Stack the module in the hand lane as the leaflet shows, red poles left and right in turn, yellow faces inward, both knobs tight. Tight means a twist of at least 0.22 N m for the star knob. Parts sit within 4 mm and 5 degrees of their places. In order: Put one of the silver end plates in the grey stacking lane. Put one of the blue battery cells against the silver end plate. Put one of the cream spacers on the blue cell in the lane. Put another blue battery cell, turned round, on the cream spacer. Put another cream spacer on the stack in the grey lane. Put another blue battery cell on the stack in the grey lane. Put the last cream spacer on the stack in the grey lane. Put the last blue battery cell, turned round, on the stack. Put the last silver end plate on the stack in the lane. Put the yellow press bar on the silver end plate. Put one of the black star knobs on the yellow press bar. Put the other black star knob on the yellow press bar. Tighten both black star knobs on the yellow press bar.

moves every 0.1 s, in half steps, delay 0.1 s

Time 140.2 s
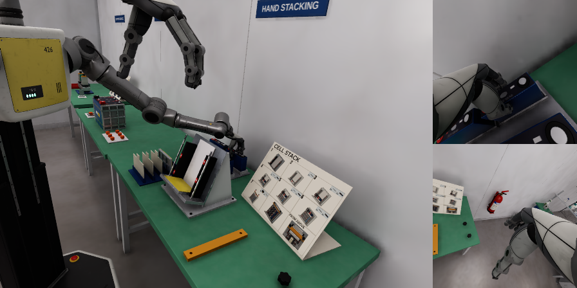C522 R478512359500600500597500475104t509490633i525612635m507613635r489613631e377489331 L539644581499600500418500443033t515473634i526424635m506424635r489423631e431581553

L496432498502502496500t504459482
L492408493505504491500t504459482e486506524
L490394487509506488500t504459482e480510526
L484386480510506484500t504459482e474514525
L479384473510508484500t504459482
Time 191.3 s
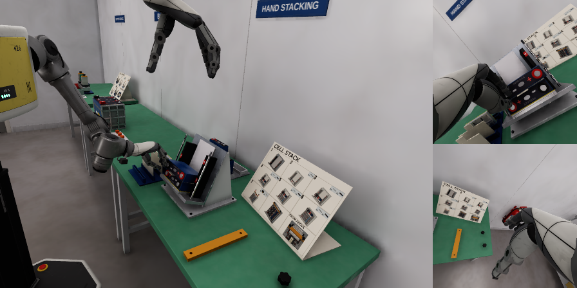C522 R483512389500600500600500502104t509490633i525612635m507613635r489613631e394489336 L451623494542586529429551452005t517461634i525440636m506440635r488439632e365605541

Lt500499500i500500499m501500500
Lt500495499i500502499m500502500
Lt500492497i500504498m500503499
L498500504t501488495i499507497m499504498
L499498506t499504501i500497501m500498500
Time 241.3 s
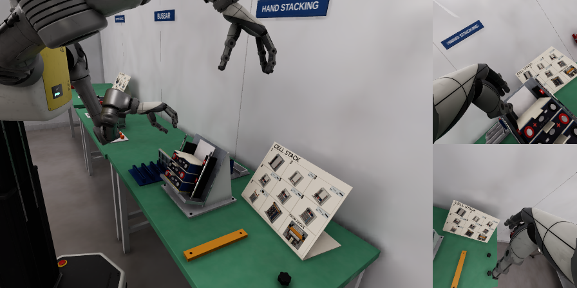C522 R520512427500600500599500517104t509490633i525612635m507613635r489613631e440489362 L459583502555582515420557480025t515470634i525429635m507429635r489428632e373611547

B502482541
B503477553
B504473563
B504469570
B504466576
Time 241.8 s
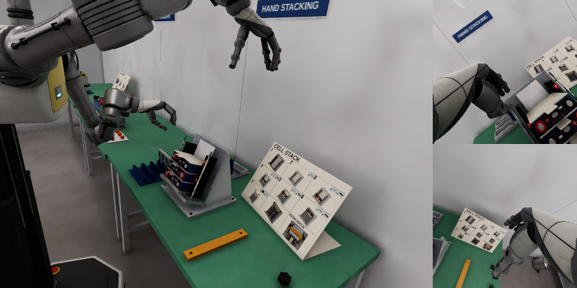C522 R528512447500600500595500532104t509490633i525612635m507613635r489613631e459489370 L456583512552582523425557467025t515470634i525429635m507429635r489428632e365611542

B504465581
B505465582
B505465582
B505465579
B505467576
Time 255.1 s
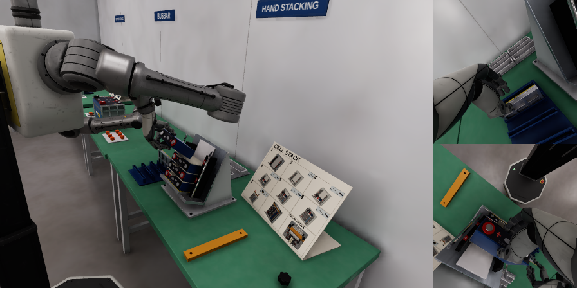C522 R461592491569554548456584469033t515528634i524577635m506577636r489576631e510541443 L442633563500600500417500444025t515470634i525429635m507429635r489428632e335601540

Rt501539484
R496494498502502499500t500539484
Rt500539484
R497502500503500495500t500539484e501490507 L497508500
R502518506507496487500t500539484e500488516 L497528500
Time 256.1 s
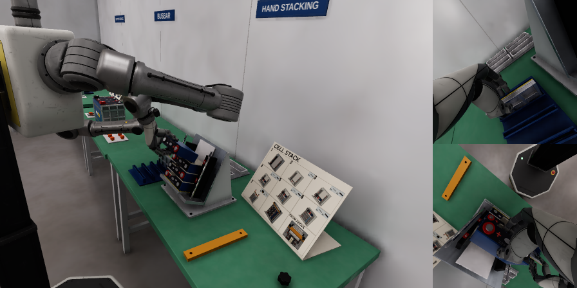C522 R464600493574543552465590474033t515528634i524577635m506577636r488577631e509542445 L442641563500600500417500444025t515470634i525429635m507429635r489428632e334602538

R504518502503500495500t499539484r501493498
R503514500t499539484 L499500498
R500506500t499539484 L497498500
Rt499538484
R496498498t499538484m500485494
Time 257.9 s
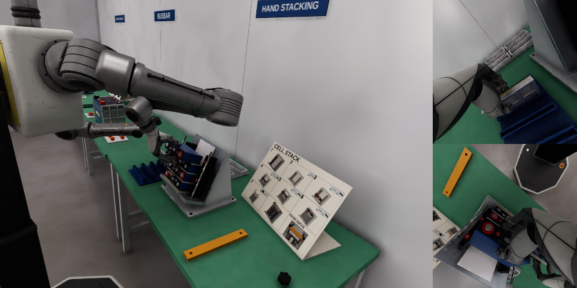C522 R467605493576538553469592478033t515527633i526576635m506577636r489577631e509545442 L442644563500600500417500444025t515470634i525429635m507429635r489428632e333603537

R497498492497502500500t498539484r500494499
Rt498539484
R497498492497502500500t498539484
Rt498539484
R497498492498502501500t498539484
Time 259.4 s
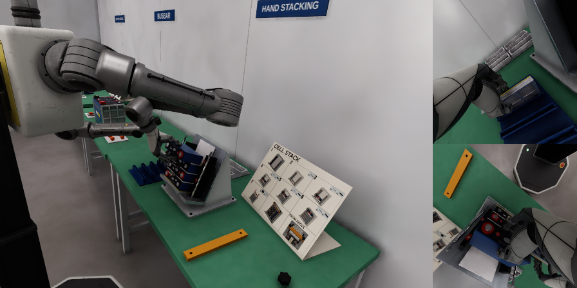C522 R468604493576538552469592478033t515528633i525576635m506577635r489577631e509545442 L442644563500600500417500445025t515470634i525429635m507429635r489428632e333603537

Rt498538485
Rt498538485
R496498498t498520494i499487497m500492498r500497499 Lt501496500i500502500m499503500r500504500
Rt500500499i500499500m500499500r500499500 Lt501495500i500503500m499505500r500505500
R496498498t500499500i500501500m500501500r500501500 Li500503500r500506500
Lt501496500i500503500m500505500r500506500
Rt500500501i500500499m500500499r500501500 Li500503500m500505500r500506500
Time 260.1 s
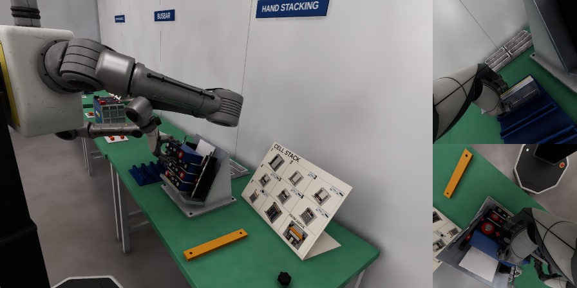C522 R468605493576538552469592478038t514525633i526579636m507579636r489578631e509545442 L442644563500600500417500444016t516465634i525432635m506434635r489434632e333603537

Rt500499500i500501500m500501500r500501500 Lt500497500i500503500m500505500r500506500
Rt499496500i500504500m500504500r500505500 Lt500497500i500504500m500505500r500506500
Rt499492500i500506500m500506500r500507500 Lt500499500m500505500r500501500
Rt499494500i499504500m500504500r500504500 Lt500501500i500504500m501500500
Ri499501500m500501500 Li500504501
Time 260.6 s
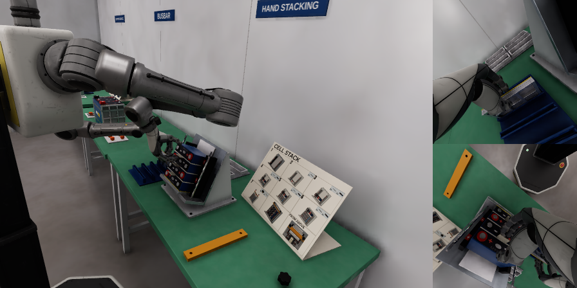C522 R468604493576538552469592478049t513519634i525584635m507584636r489584631e509545442 L442644563500600500417500445010t516464634i525437635m506439636r489439632e334603537

Li500504500m500499499
Li500505500
Lt501493498i499504498m499503499r500502499
Lt501486496i498507497m500505499r500503499
Lt502480494i498510496m500506498r500503499
Lt502482494i498510496
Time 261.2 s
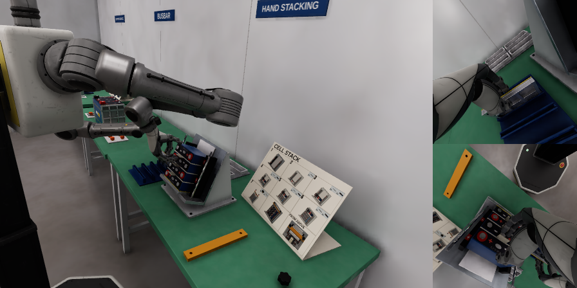C522 R468604493576538552469592478049t513518634i525583636m507583636r489584631e509545442 L442644563500600500417500444008t516463634i525440635m506439635r489440631e334603537

R488494491e499494511 L497488500t501483494m499506497r500503499
R474488480497500500500e495488529 L496474498t501484494i498511495
R466484473495498504500e495482529 L497460500501504502500t501484494
R469484476493496508500e501484512 L499452498500512500500t501484494r500504498
R481488479490492516500e510474484 L498446494498528501500t501484494i499510496
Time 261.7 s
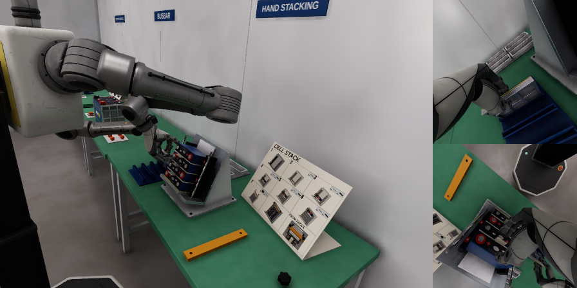C522 R464603490576540552468592476049t513518634i525583636m507583636r489584631e509543446 L442640563500600500416501445006t517462634i524440635m506440635r489440632e333602538

R495494481483488524500e523462454 L499434488497544502500t501484495i499511496r500503499
R507500477480484526500e531454430 L499422483497558505500t500488496r500501500
R515506470480480526500e527464411 L499416473496566508500t499487496
R521512466478476524500e524468400 L499414463496568511500t499487496r500502499
R528520458479472522500e518464400 L499414453495570514500t499487496
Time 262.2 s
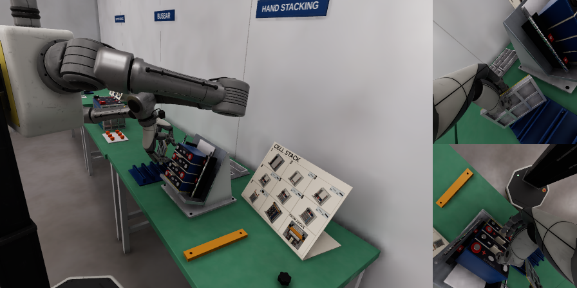C522 R463603483558562553455578457049t513518634i525583636m507583636r489584631e515534430 L442622559496600500401496488002t517459633i525441635m506441634r489441631e333587558

R534524453479470519500 L501414443498570517500t499487495
R540528451481470518500 L501416436502568519500t499487495
R543530448480470516500 L503418429503568520500t499487495m500505498
R547534446480468513500 L504424424506566521500t499487496
R550536443481466512500 L504428418508566519500t498488496
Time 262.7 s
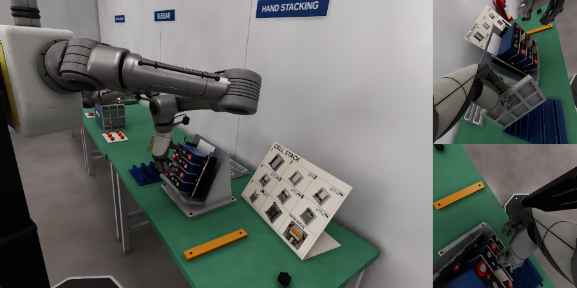C522 R470610473535578552458562434049t513518634i525583636m507583636r489584631e516526411 L442605546484598507410483540002t517459633i525441635m506441634r488442631e344571569

R551538442480466510500 L506432414510566520500t498487496
R553538441481466508500 L507438411515566519500t498487495
R554540442481466505500 L507444408518566516500t498487495
R555540444481466505500e497488480 L509452407520566515500t498487495
R555542444480464503500 L510458409520566512500t498488496e607434465
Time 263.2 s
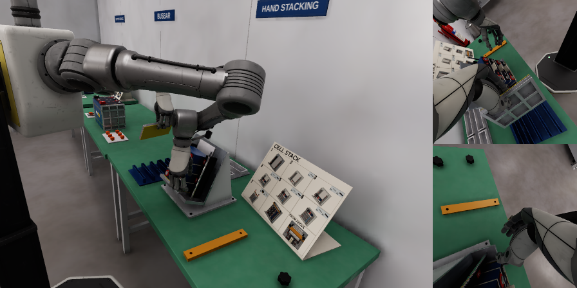C522 R484621458513589545476546415049t513518634i525583636m507583636r489584631e515521397 L443589525479593530450464579002t517459633i525440635m506441635r488442631e369554570

R554540445480464503500 L511466410520566510500t497488496e602422461
R552540447480464500500 L513472413521566507500t497488496e598408456
R552540449482466499500 L514480418521566504500t497487495e588406454
R550542451480466498500 L516486424521566501500t497487495e584404445
R545542454479466496500 L517494431519566498500t497487495e568428444
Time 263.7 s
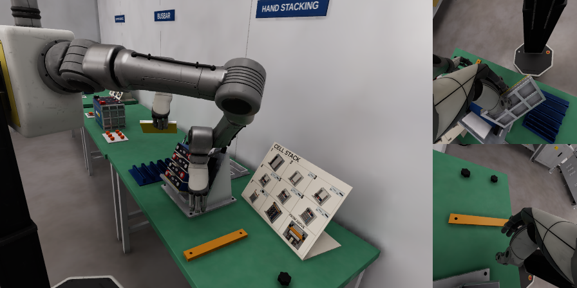C522 R499634442498596529506529405049t513518634i525583636m507583636r489584631e514521394 L449581502501583556508444582002t517459633i525441635m506441635r488442631e398529557

R542540460479466496500 L520502441518566496500t497488496
R538540465479466493500 L521508453516566495500t497488496
R535540470481466492500 L524512466512568493500t496488495
R527538476481466492500 L526514477509566493500t496487495
R518534484483468491500 L525514493508560494500t496487495
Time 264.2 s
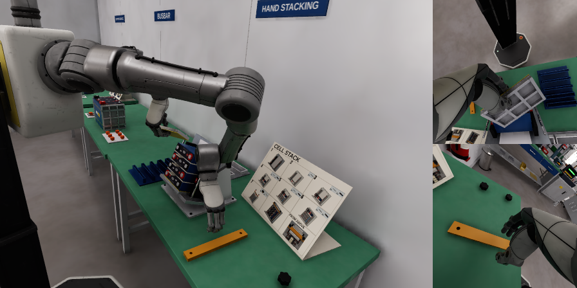C522 R509644432495599512533513407049t513518634i525583636m507583636r489584631e515526398 L456583490535574557545433559002t517459633i525441635m506441635r488442631e407524547

R509530493484474490500 L521512501506550495500t496488496
R503522498488480491500 L516510508505538496500t496488496
R498512501492488493500 L509506508502524496500t496488496
R496504501 L502500503500512497500t496487495
Lt495487495
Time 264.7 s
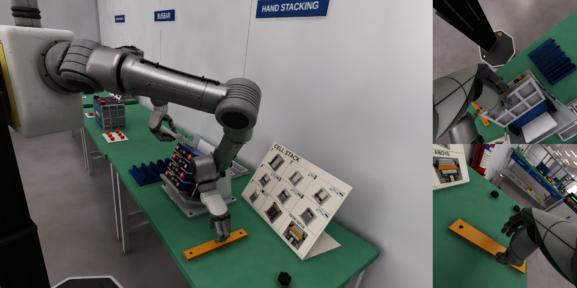C522 R513651429499600499553500415049t513518634i525583636m507583636r489584631e515533405 L463586490557570542562429534002t517460633i525441635m506442635r488442630e407523547

L496496498t495488495
Lt495488496m500505497
Lt495488496
Lt495488496
L494496502t495487496r500501500
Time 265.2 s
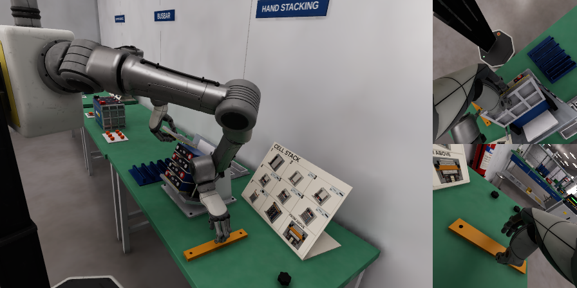C522 R513651429500600499553499415049t513518634i525583636m507583636r489584631e515533406 L463586490558570541562429533002t517460633i525441635m506442634r489442630e407523548

R496498501 Lt495487496
Lt495487496m500505498
Lt494487496r500502499
Lt494487495
R499502498 L496498498502500499500t494487495
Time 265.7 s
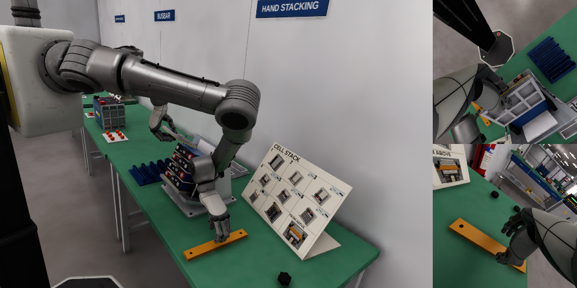C522 R512652430500600499553499415049t513518634i525583636m507583636r489584631e515533406 L463586490558570541562429533002t517460634i525441635m506441634r488442631e407523548

R500520500501500502500 L500506500505498493500t494487495
R498538501 L504516502511498489500t494488495
R498542501 L507526505513498487500t494488495
R500536500502502499500 L511532507512498486500t494487495
R497530500 L517538512507498489500t493487496
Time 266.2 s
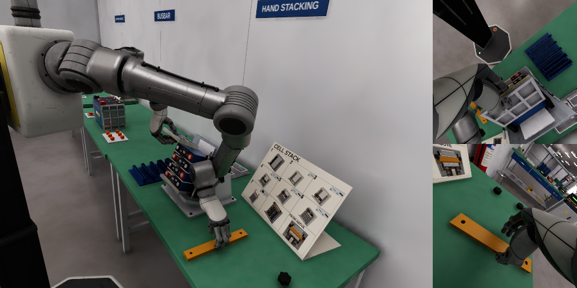C522 R513659430499600499553500415049t513518634i525583636m507583636r489584631e514539408 L465590491562563546557423529002t517460633i525441635m506442634r488442630e408525546

R497524500 L520538515t493488496
R497514500 L518532516t493487496
L517524515t493487495
L514518512502500499500t493487495r500501500
L512512509t493487495
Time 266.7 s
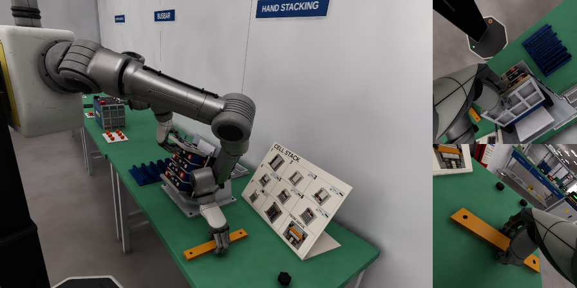C522 R513664430500600500552500415049t513518634i525583636m507583636r489584631e513542409 L470599495564560548554421528002t517460633i525441635m506442634r488442630e408529545

L511510507502500496500t493487495
L509508508t493487495r500502499
Rm500501500 L505504506t493487495
Rm500501499 Lt493488495
Lt493487496
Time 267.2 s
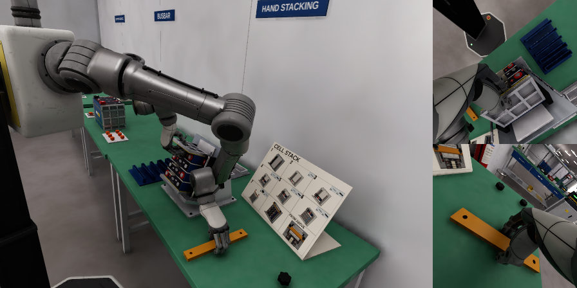C522 R513664430500600500552500415049t513518634i525583636m507583636r489584631e513542409 L474602497564559549553420527002t517460633i525441635m506442634r488442631e408531544

Lt493487496i498509497
Lt493487496
Rm500500501 Lt493487495
Lt493487495
L496496498t493487495
Lt493487495
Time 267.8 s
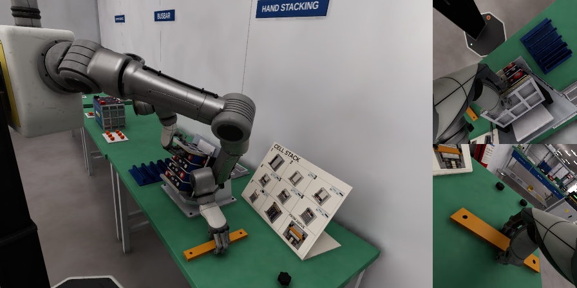C522 R513664430500600500552500415049t513518634i525583636m507584636r489584631e513542409 L474602497564559549553420527002t517460633i525441635m506442634r488442630e408531544

Lt493487495
Lt493487495
Rm500499500 Lt493487495
Rt500503501i500496500m500496500r499496500 L497498500t496494498i499505498m500503499r500501500
Rt501504501i500495500m500494500r499495500 Lt500500501i500501500m500501500r500500501
Rt501504500i500495500r500495500 Lt500501500i500499500m500499500r500499500
Rt501505500i500495500m500494500r500495500 Li500499500
Rt501505500i500495500m500494500r500495500 Lt500500499m500499499r500499499
Ri500495500m500494500r500495500 Lt500501500i500499500m500499500r500498500
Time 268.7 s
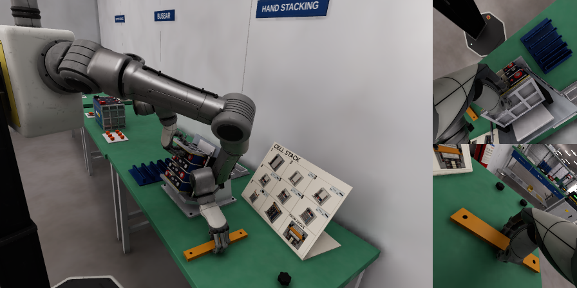C522 R513664430500600500552500415039t514523634i525577636m507577636r489578631e513542409 L474602497565559549553419527006t517462634i525439636m506440635r488441631e408531544

Rt501504500i500494500m500499500r500495500 Lt499505500i500495500m500494500r500495500
Rt500505499i500497499m500498499r500494500 Lt498510500i500488499m500489500r500489500
Rt501514496i499494498m500496498r500498499 Lt498512500i500487499m500487500r500489500
Rt502523494i499490497m500493498r500496499 Lt498511500i500491500m500491501r500489501
Rt502524493i499489497 Lt499505501
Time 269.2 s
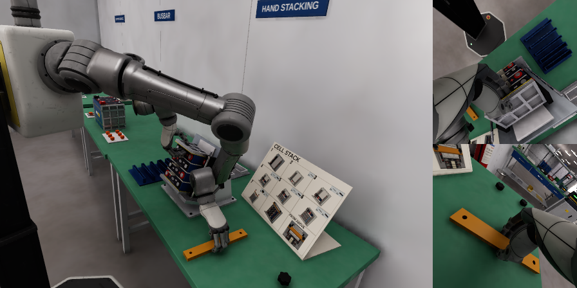C522 R513664430500600500552500415033t514525634i525573635m507574635r489573632e513542409 L474602497565559549553419527026t515471634i525429635m506430634r488431631e408531544

R497496500t502524494i499488497m500493498 Lt500500501
R497488500t502523494r500496499 L488494494t500497500m500497500
R497470500500498500500t502523494 L472486484
R498448501501494502500t502523494 L464480477498496501500
R497426500504488502500t502523494 L466480479498490504500m500500501
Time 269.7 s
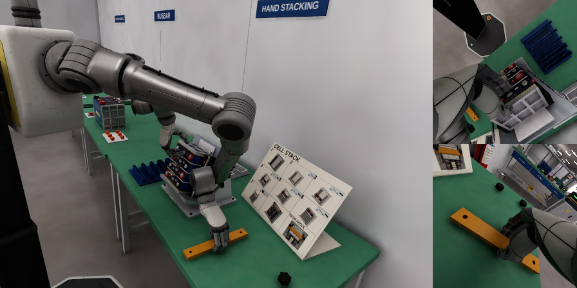C522 R513662430499600500553500415031t515526634i525573635m507574635r488573632e514541408 L472601496565559549553419527033t515474634i525425635m506425635r488425632e408530545

R498406501504484502500t502523494 L472486487495480507500m500501500
R498392504505478503500t502523494 L476490498492470509500m500501500
R497386510507474505500t502523494 L477492510489464509500
R495384514507472505500t502523493 L476492521489464509500
R493386521505472506500t502523493e487414451 L472496529489464509500
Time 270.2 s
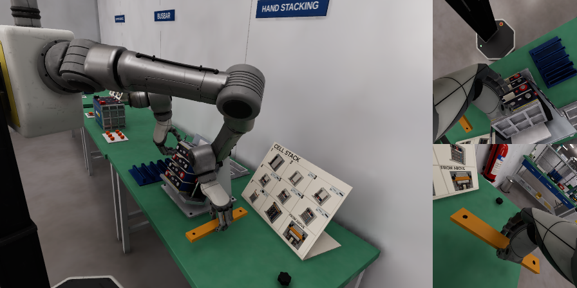C522 R513639431496600504566505425031t515527634i525573635m507574635r488573632e515522398 L465598494551565557551424542032t515474634i525425635m506425635r488425632e408531545

R493386526505472506500t502523494e483422455 L472496535486462508500
R490390533506470508500t502523494e479428460 L470498543486462508500
R489392541506466508500t502523494 L470498546485462507500
R488398553506464508500t502523493 L468502550487462505500
R486404564503464508500t502523493 L469502555485462504500
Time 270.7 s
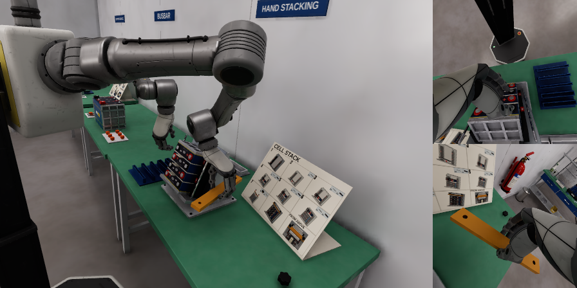C522 R511611438489599507583513445031t515527634i525573635m507574635r488573632e510502386 L457598504526575561538434565032t515474634i525425635m506425635r488425632e401534553

R485414572503462508500t502523493 L470502559485464504500
R482424580505462509500t502523494 L470502562484464502500
R479434587505462509500t502523494 L468502563486462501500
R479446593503462510500t502523494 L466502564486462501500
R476456600503462510500t502523493 L468502566484464500500
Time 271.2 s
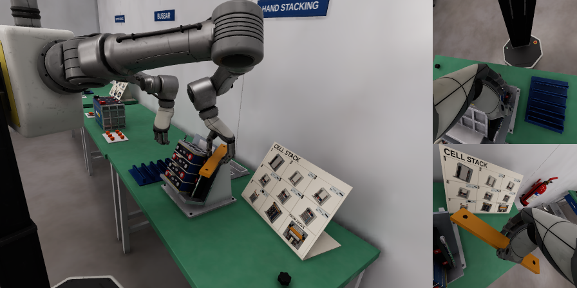C522 R507590457480598505595521476031t515527634i525573635m507574635r488573632e509494387 L449599518504583555515445582032t515474634i525425635m506425635r488425632e387538565

R476466605502462509500t502523493e519496576 L468502566483464498500
R474476607502462509500t501523493e518500585 L466504567483462498500
R474486607502462509500t501523494m499493498e517508586 L466504567485462497500
R473496605500462510500t501523494e515514587 L466504567486464495500
R472504601500462510500t501523493e510520594 L466504567486464495500
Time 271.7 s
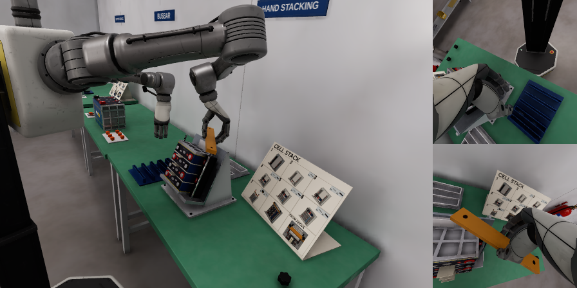C522 R501583484471596497595529509031t515527634i525574635m507574636r488574632e513494405 L441601535489591541485458589032t515474634i525425635m506425635r488425632e368541576

R471512596499464508500t501523493e508520588 L466504567485464494500
R472520588499464508500t501523493r500495498 L465502568485462494500
R473524572499464508500t501523493 L465502568487464493500
R475528553499466508500t501523493 L465504568488464491500
R482528532499472506500t501523493r501496499 L465504566489464489500
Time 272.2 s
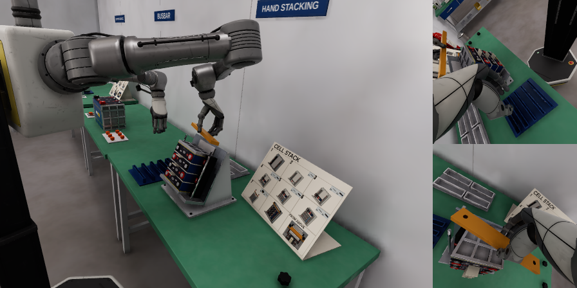C522 R494587507466593483584538538031t515527634i525574635m506574636r488573631e515499427 L432602552483596524455471584032t515474634i525425635m506425635r488425632e347544581

R485524514501478504500t501523493r501497499 L466502564489462489500
R491514502500486503500t501522493 L465502566489462489500
R496504498t501522493 L465504566490464487500
Rt501522493 L466504564492464486500
Rt501522494 L466504564492464486500
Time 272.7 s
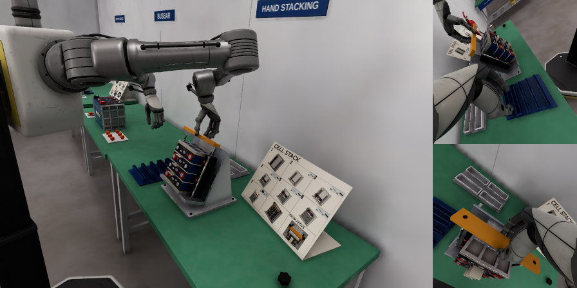C522 R492592511466591476575541552031t515527634i525574635m506574636r489574631e515503432 L424603568488599509427485567032t515474634i525425635m506425635r488425632e327546583

Rt501522494 L467504559492464486500
Rt501522494 L469504552495468487500
Rt501522494 L474502541497474490500
Rt501522494 L481500530498482491500
Rt501522494 L488500517499490496500
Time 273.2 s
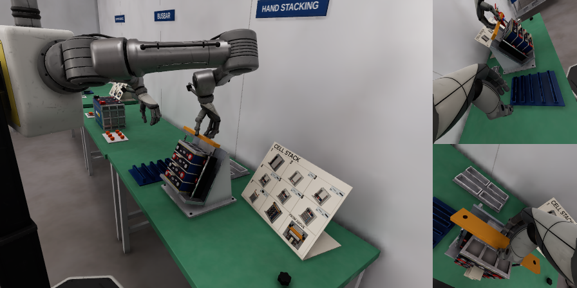C522 R492592511466591477575541552031t515527634i525574635m506574636r489574631e515504432 L417604583498600500410498544032t515474634i525425635m506425635r488425632e311547580

Rt501522494
R499498498t501522494 L499498498500498500500
Rt500522494
Rt500522494
Rt500522494
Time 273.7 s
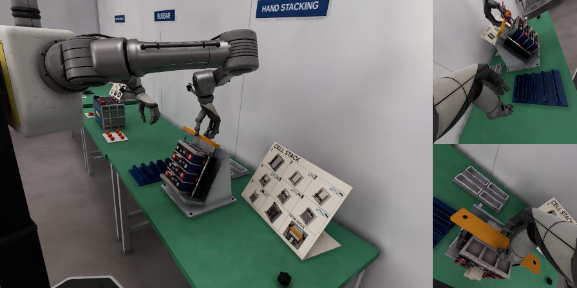C522 R492592511466591477575541551031t515527634i525574635m506574636r489574631e515504432 L416605585500600500408500539032t515474634i525425635m506425635r488425632e308548580

Rt500522493
R499496496t500522493 L500500497
Rt500522494
Rt500522494
Rt500522494
Rt500522494
Rt500522494r499497499
R498500497t500522494
R496504495t500522494
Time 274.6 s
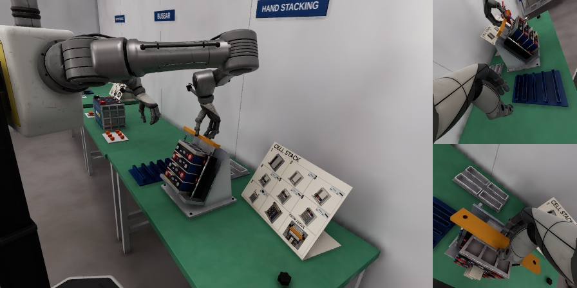C522 R492592511466591477575541551031t515527634i525574635m506574636r489574631e515504432 L416605585500600500408500539032t515474634i525425635m506425635r488425632e308548580

R495508494501498502500t500522494
R495508494t500522494
R495508494t500522494
R495508494502500499500t500522494
R496508495t500522494
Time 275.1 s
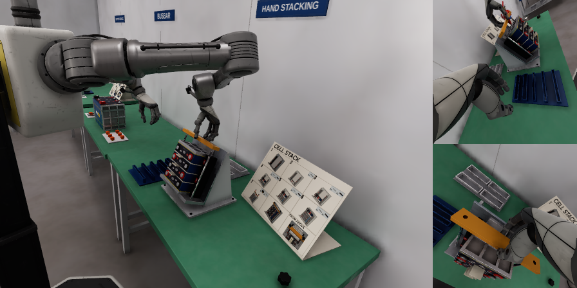C522 R491595510466591477575541552031t515527634i525574635m506574636r488574631e515505431 L416605585500600500408500539032t515474634i525425635m506425635r488425632e308548580

R496508495t500522494
R495508494501500502500t500522493
R495506494t499522493m500492497
R493506495502500499500t499522494
R493508495t499522494
